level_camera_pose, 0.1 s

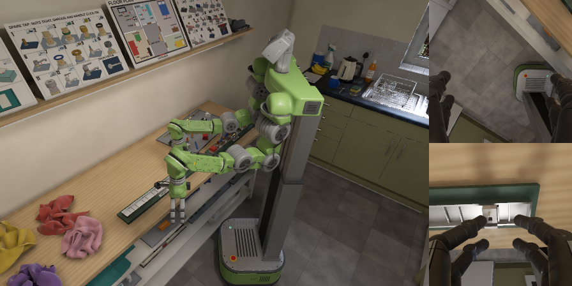R -130 1128 1272, 16 98 -12, 62 0 79, 35, tips 18 -25 147, 18 25 146, -18 25 147, -18 -25 147. L -101 923 779, 0 100 0, -4 0 100, 126, tips 18 74 147, 18 -74 147, -18 -74 147, -18 74 147. Base. Camera 2068, 3 60 80, 100 -5 0
R468782568516598488562500579035t500500500i500500500m500500500r500500500 L475731445500600500496500600126t500500500i500500500m500500500r500500500 B500500500

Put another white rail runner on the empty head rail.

R468780580513599490563499578035
